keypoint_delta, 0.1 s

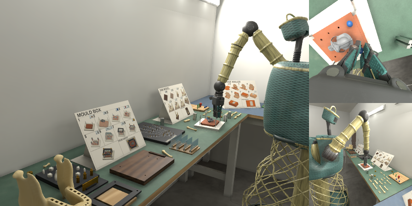R 518 547 2045, 0 100 -1, 93 0 38, 10. Base. Camera 1487, 1 22 97, 100 -4 0

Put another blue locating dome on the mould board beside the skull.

R500511500509500504490500497 B500500500
